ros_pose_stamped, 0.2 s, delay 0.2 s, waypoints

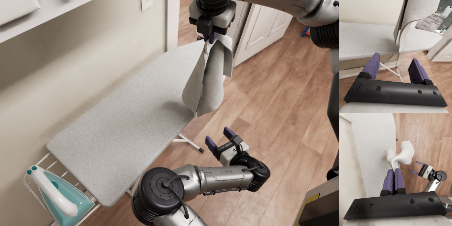R 541 -170 1306, 5 -34 -94, -99 -14 0, 4. L 409 -114 983, 91 -37 -17, -37 -93 0, 70. Base. Camera 319 291 1640, 35 -46 -81, -78 -63 2
right_pose: {position: {x: 0.5414, y: -0.1704, z: 1.3059}, orientation: {x: 0.742, y: -0.646, z: 0.132, w: 0.117}}
right_gripper: {position: 0.0044}
left_pose: {position: {x: 0.4088, y: -0.1137, z: 0.9825}, orientation: {x: 0.752, y: -0.146, z: 0.631, w: 0.122}}
left_gripper: {position: 0.0702}
base: {forward: 0.0000, left: 0.0000, turn_left: 0.000}

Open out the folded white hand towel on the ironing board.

right_pose: {position: {x: 0.5418, y: -0.1701, z: 1.3063}, orientation: {x: 0.741, y: -0.648, z: 0.134, w: 0.115}}
right_gripper: {position: 0.0000}
left_pose: {position: {x: 0.4088, y: -0.1135, z: 0.9827}, orientation: {x: 0.752, y: -0.146, z: 0.631, w: 0.122}}
base: {forward: 0.0000, left: -0.0001, turn_left: 0.000}
